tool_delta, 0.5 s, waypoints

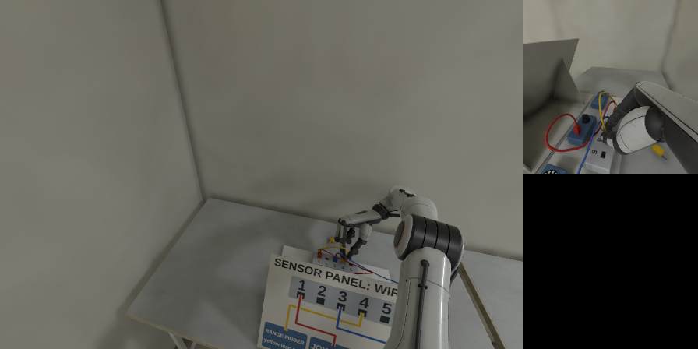R 320 723 498, -28 79 -54, -95 -13 30, 0, tips 22 54 177, 24 75 179, 9 62 98, -14 57 88, -30 57 79. Base. Camera 815, 0 58 81, 100 0 0

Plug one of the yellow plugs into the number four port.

R490498513501500500500t501517494i502484494m501500492r499502492l500502494 B500499500
